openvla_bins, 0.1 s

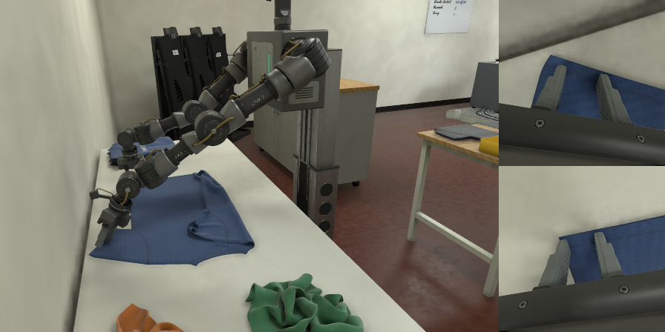R -521 70 1585, 2 93 36, 94 -14 30, 32. L -469 240 1124, -46 87 17, 13 -13 98, 40. Base. Camera 1446, -2 -93 -36

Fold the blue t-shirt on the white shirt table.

128 128 128 128 128 128 74 128 128 128 136 128 132 92 128 128 128
